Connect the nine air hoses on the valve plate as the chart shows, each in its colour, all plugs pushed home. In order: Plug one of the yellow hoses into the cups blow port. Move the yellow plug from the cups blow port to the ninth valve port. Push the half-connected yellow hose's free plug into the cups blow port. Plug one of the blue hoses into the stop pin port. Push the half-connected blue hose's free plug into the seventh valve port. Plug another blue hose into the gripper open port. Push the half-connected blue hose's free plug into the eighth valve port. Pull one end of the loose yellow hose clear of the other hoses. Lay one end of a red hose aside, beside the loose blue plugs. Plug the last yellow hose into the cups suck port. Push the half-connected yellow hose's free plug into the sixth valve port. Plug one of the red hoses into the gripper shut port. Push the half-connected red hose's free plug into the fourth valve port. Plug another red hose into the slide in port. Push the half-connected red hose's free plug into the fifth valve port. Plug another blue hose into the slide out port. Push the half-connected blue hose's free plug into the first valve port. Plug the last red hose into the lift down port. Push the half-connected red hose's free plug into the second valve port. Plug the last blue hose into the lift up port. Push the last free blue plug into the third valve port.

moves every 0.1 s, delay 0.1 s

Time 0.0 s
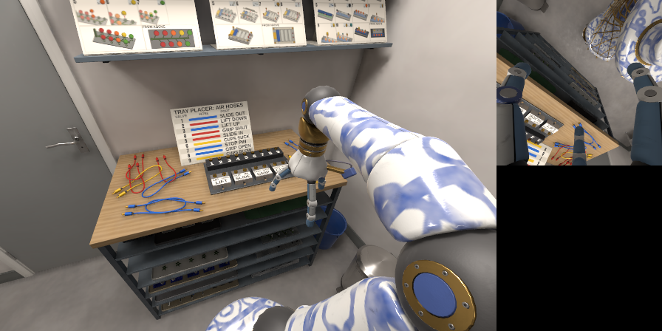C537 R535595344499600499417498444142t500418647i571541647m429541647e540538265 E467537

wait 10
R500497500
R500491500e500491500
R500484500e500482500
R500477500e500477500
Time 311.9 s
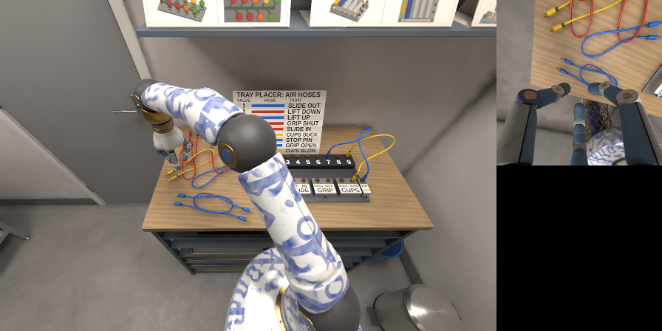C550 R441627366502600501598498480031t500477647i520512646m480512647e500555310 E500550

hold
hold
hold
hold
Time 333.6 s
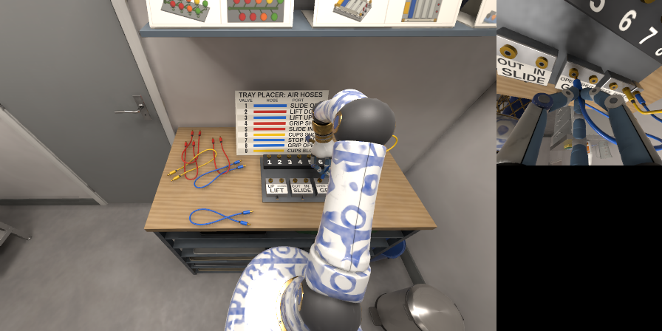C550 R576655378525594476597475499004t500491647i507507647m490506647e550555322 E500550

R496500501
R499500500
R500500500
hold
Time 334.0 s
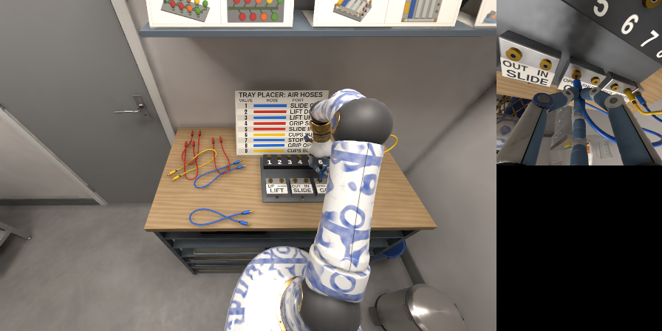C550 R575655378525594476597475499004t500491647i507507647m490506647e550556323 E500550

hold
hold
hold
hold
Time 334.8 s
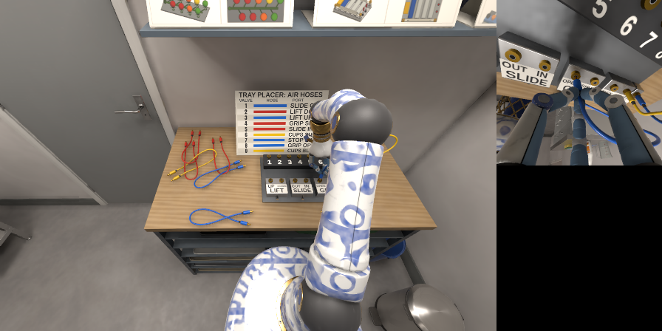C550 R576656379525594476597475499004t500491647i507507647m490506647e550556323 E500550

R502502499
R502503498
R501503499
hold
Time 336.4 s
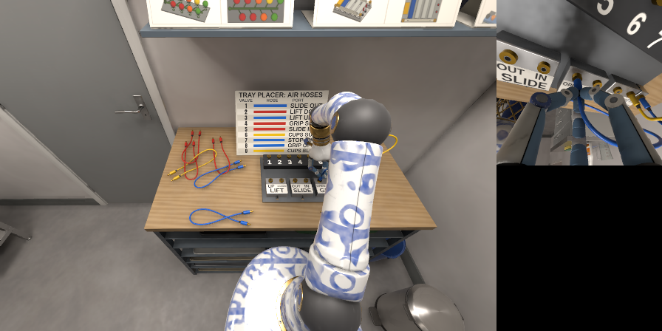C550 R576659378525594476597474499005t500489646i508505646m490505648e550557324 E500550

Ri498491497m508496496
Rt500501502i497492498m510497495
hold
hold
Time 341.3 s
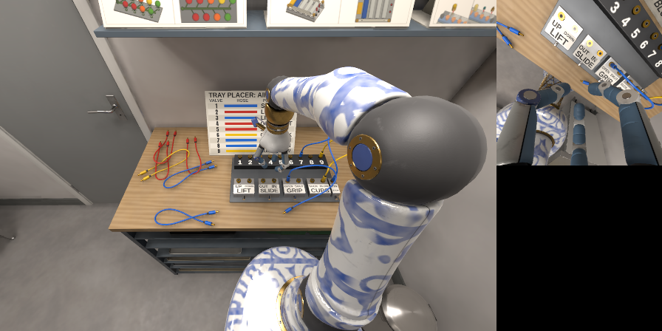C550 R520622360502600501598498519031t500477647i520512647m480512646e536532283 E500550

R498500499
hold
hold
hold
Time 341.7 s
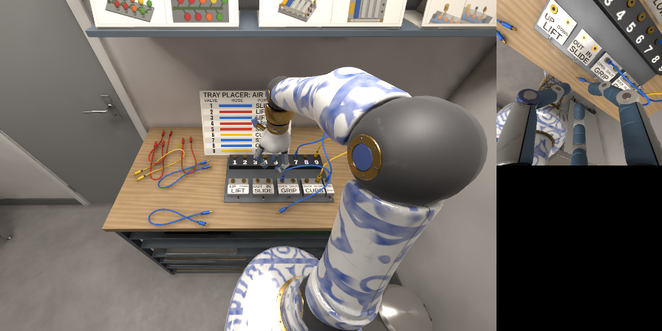C550 R520622359502600501598498519031t500477647i520512647m480512646e536531283 E500550

hold
hold
hold
hold
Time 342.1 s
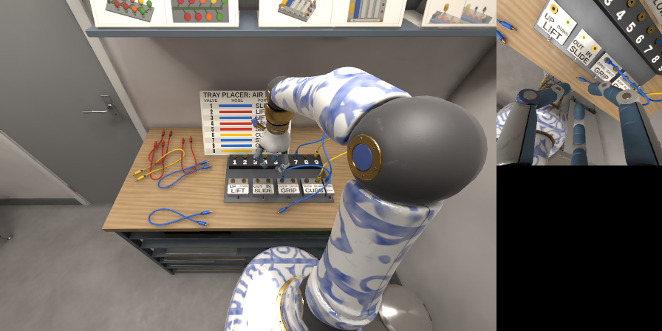C550 R520622359502600501598498519031t500477647i520512647m480512646e536531283 E500550

R510516489500497500500
R520532478500494500500
R525539474500492500500
R524539476500492500500
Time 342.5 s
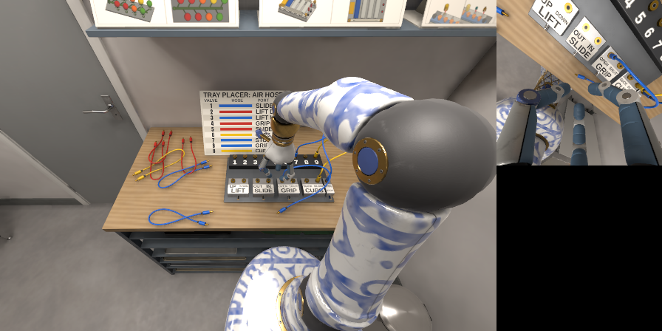C550 R526633353502600501596498526031t500477647i520512647m480512646e537531281 E500550

R523539477500493500500
R522540477500493500500
R518544482500494500500
R513547488500496500500
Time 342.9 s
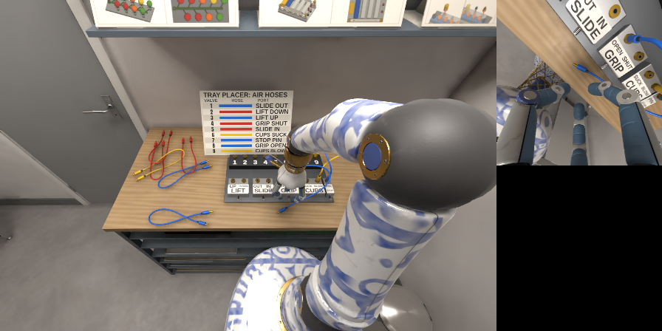C550 R535651344501600501593499536031t500477647i520512647m480512646e539532284 E500550

R507541494
R503530497
R500515499
R500505500
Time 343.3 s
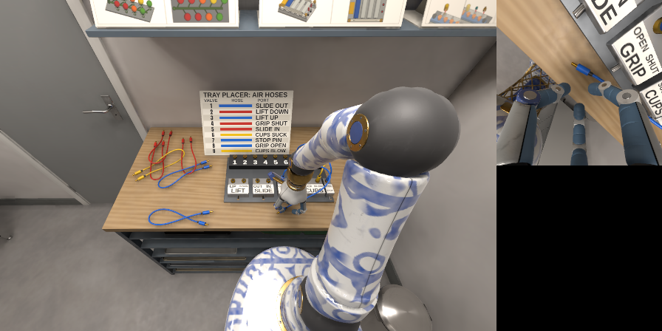C550 R537664342501600501593499537031t500477647i520512647m480512646e540535294 E500550

R500500500
hold
Rt500488500i496498500m504498500
Rt500479500
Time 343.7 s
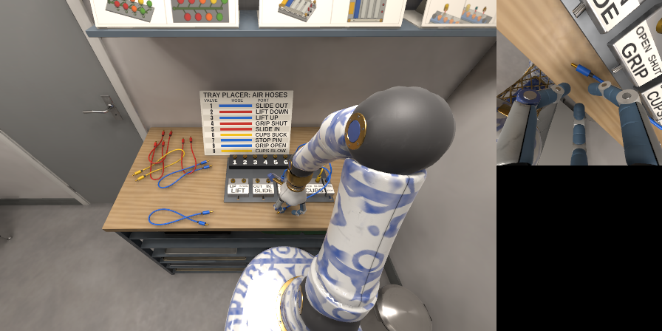C550 R537664342501600501593498537031t500475647i520512647m480512646e540535294 E500550

Rt500479500
Rt500486500
hold
hold
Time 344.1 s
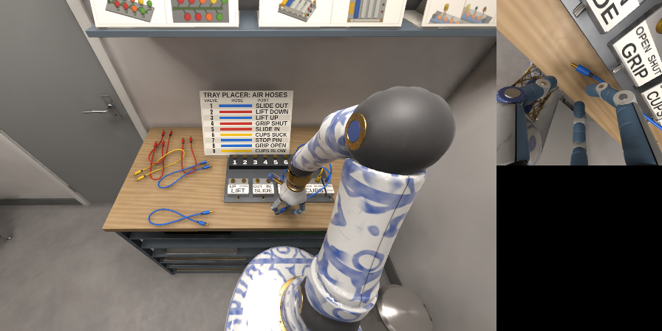C550 R537664342501600501593498537041t500453647i516510647m483510646e540535294 E500550

hold
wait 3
R500512514500496500500
R501522525500493500500
R501518521500494500500
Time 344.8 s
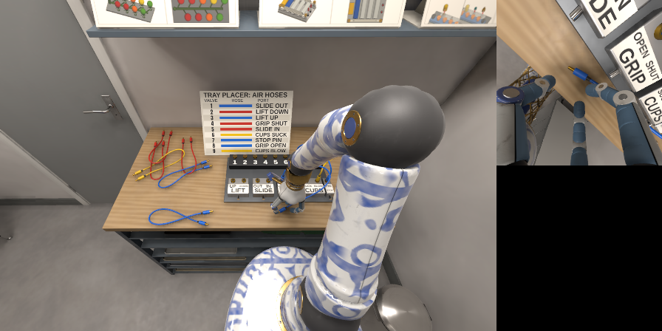C550 R537669347501600501591499542041t500453647i516510647m484510646e541539301 E500550

hold
hold
hold
R502512502500504500500
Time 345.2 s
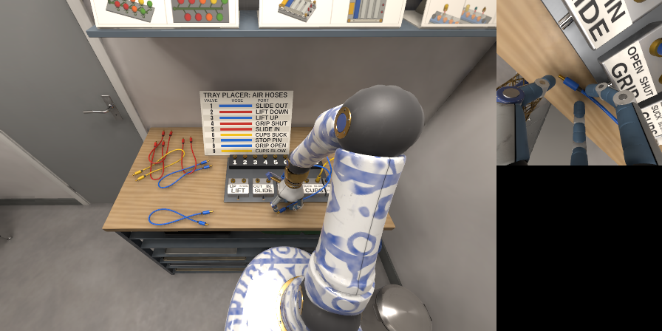C550 R537670349501600501590498544041t500453647i516510647m484510646e541540304 E500550

R503521502500507500500
R502517502500506500500
R501506500
Ri504505502
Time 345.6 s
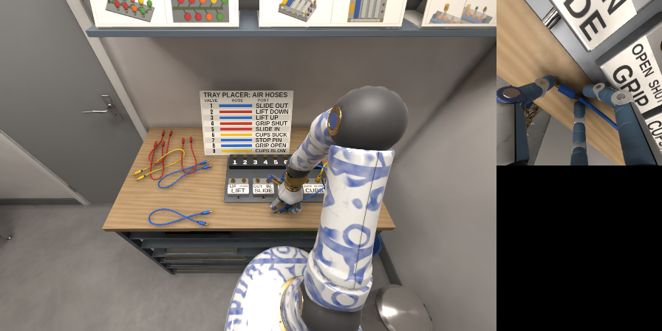C550 R538676350501600501593498537039t500453647i515507646m484510646e541543309 E500550

Ri506507503
R501501501i501505502m504498501
hold
Ri500504501
Rm503498500
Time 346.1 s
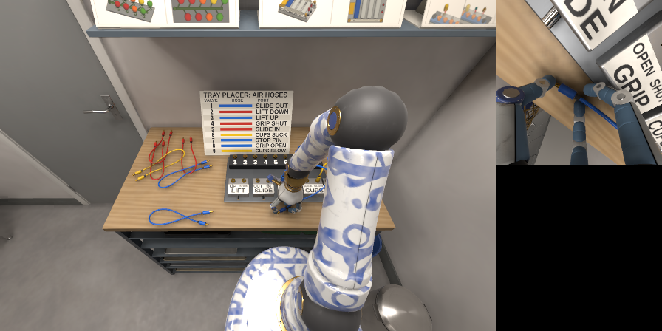C550 R538676350501600502593498538037t500453647i515507646m486508647e541543309 E500550

Ri501504501m503498500
Rm504498500
Rm504497500
Rm504497499
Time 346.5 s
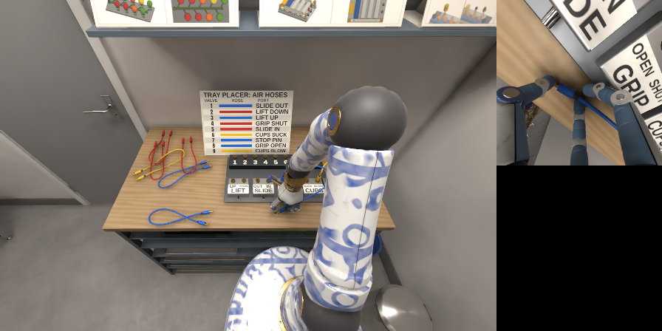C550 R538676350501600502593498538034t500453647i515507646m490506647e541543309 E500550

Rm503498499
hold
hold
hold
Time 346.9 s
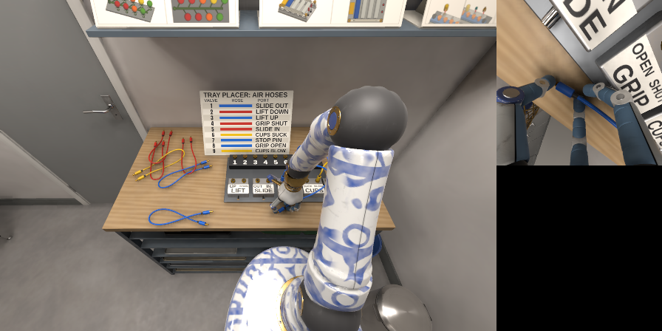C550 R538676350501600502593498538032t500453647i515507646m493504647e541543309 E500550

hold
Ri505504501m496502500
Ri504504500
Ri503503500
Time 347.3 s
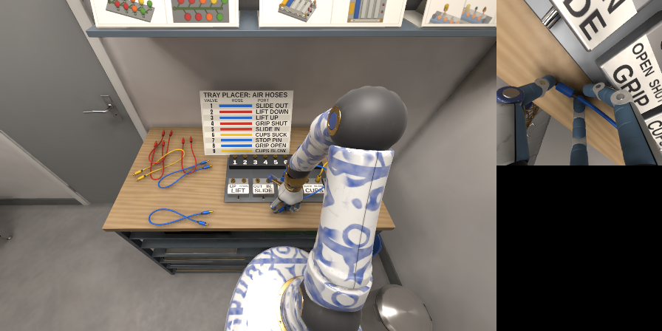C550 R538676349501600502593498538033t500453647i515506646m491505647e541543309 E500550

Ri503504500m496502500
Ri504505501m496502500
Ri504506502
Ri506508503m496502500
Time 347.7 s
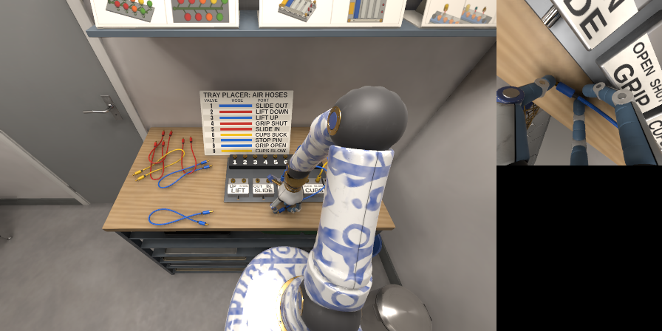C550 R538676349501600502593498537036t500453647i515506645m487507647e541543309 E500550

Ri506509503m496503500
Ri506509503m496503500
Ri506509503
hold
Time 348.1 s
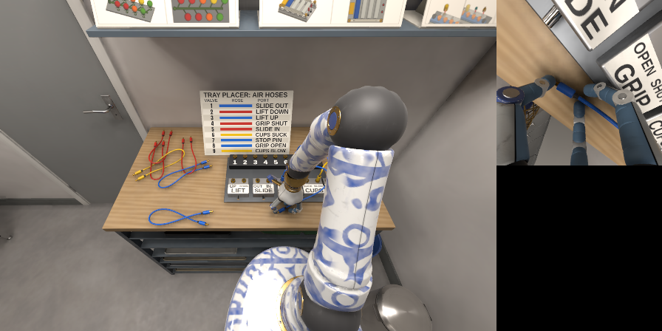C550 R538676349501600502593498538041t500453647i516507646m482510647e541543309 E500550

hold
R501490502
R501482502i506508503
R501485501i506507502
R500494500500500500500i502500500
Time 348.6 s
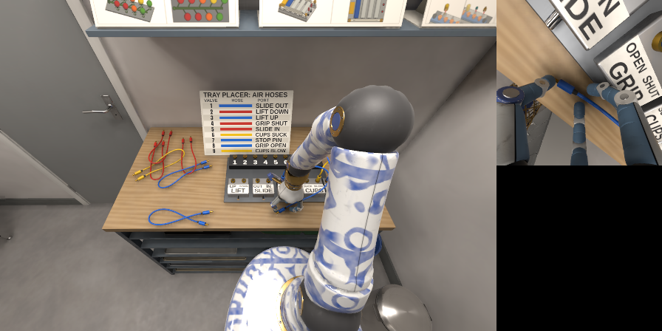C550 R538672350501600502593498537046t500453647i520514648m482511647e541540305 E500550

R500499500i498496499
Ri496495498
R500497500
R500485501
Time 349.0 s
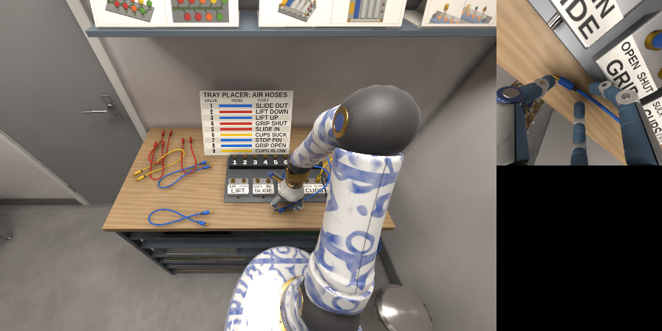C550 R538671349501600502593498537044t500453647i519511647m482511647e541540304 E500550

R500474501
R500480500
R500492500
hold
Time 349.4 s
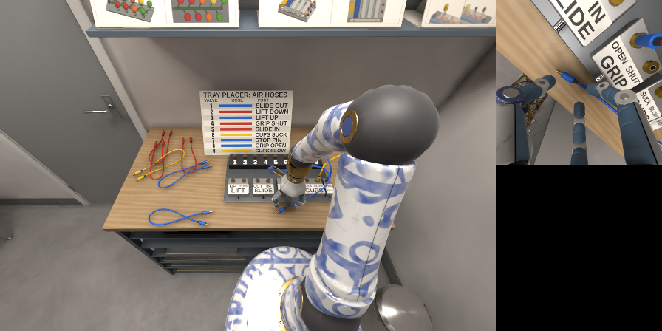C550 R538663350501600502593498538043t500453647i518510647m482511647e540537298 E500550

hold
R500476501t500503500i502501500m498501500
R501454501500498500500t500509500
R502459493500488500500t500512499
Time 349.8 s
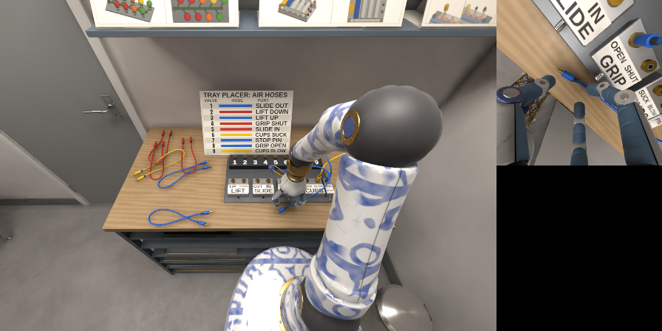C550 R538657350501600502593498538043t500454647i519511647m481511647e540534290 E500550

R502482486500478500500t500513499
R503511483499471500500t500513500
R502531484499471500500t500512500
R501537489499481500500t500502499i495497498m505497498
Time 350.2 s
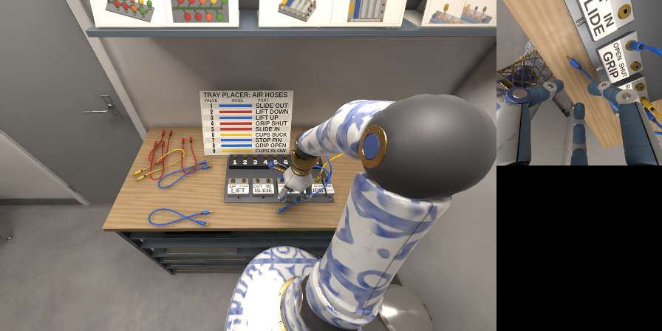C550 R538654345501600502575498566035t500470647i520511647m480512647e541533288 E500550

R499532495500492500500t500511495i482490491m518490491
R499519498t500502500i499500500m501499500
Rt500512497i490495495m510494495
Rt500496503i510506505m490506505
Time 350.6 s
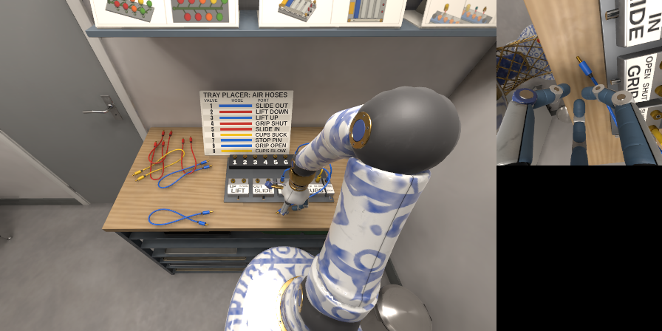C550 R538665342501600502567498574016t500478645i511507643m489507643e542535295 E500550

Rt500498502
Rt500484503i506503504m494504504
Rt500487500
Rt500489500m501499500
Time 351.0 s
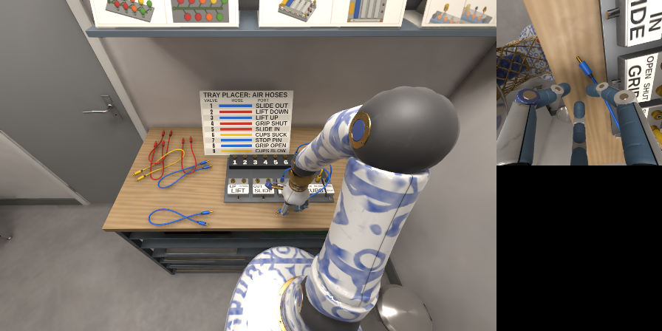C550 R538665342501600502567498574030t500472647i518510647m482510647e542535294 E500550

hold
hold
hold
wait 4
R493507511500495500500
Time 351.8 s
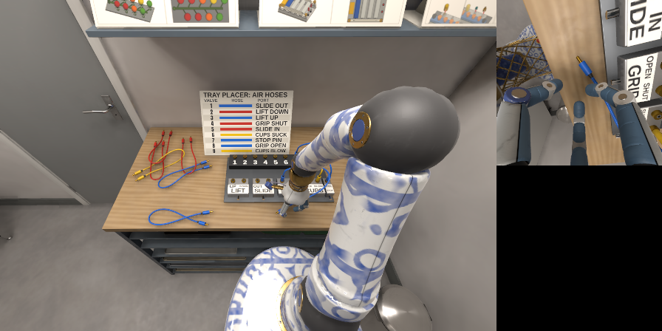C550 R538665342501600502567498574034t500464647i517510647m483510647e542535295 E500550

R486512520500491500500
R489510516500493500500
R496503506
hold
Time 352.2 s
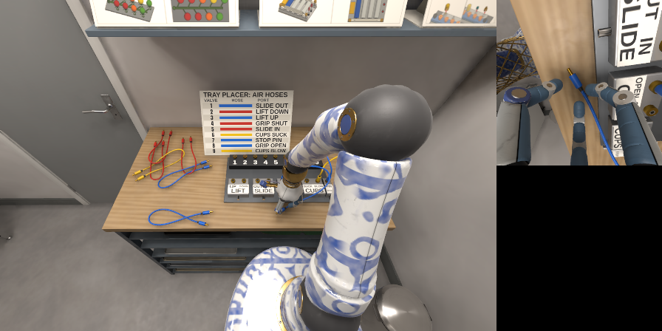C550 R534668348501600502560498580034t500464647i516509647m483510647e541538301 E500550

hold
R506516501500503500500e507508513
R511529501499505500500e508515525
R508523501
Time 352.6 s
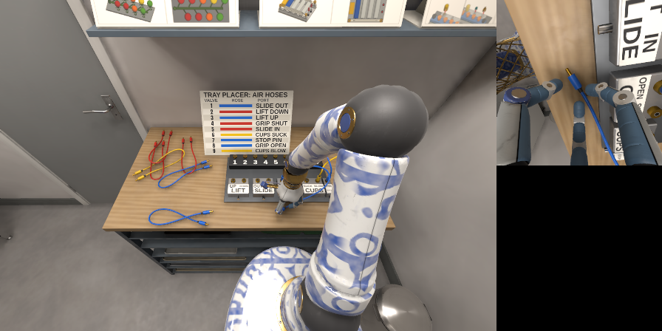C550 R536674348500600501563499577034t500464647i517509647m483510647e543542307 E500550

hold
R500500499501500500500
hold
hold
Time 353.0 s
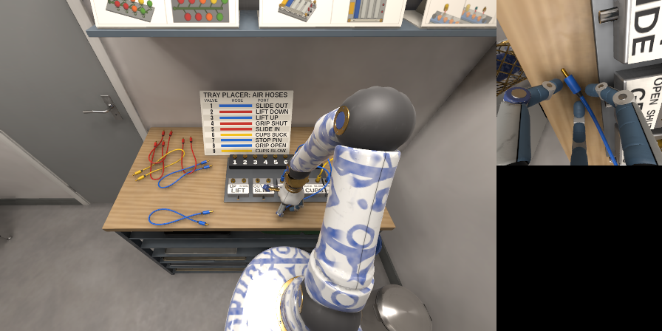C550 R537676348500600501564499577034t500464647i517509647m483510647e543543308 E500550

Ri496498501m504498501
hold
hold
Ri496498500m504498500
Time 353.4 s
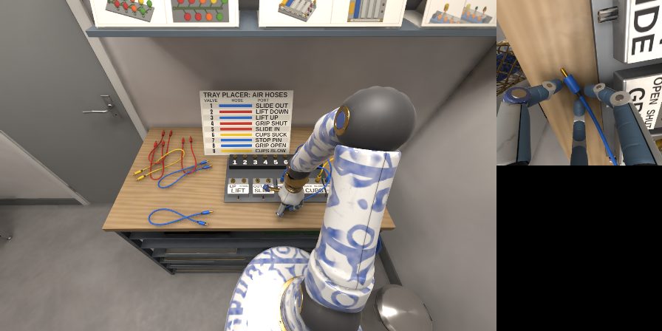C550 R537676348500600502564499577029t500464647i513508648m486508648e543543308 E500550

Ri496497500m504498500
Ri495497499m504497500
Ri495497499m505497499
hold
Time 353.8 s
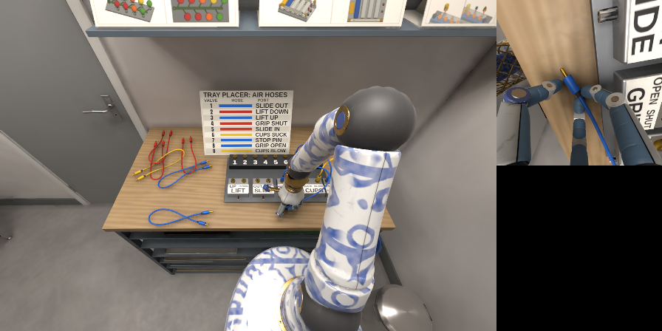C550 R537676348500600502564499577022t500464647i509505647m490505648e543543308 E500550

hold
Ri498499499
hold
hold
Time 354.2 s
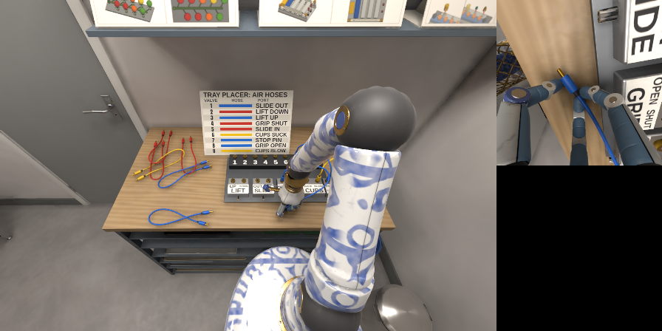C550 R537676348500600502564499577020t500464647i508504647m492504647e543543308 E500550

Ri497499498
R499495497i496499498
R498486491i496499498
R498484489i496499498
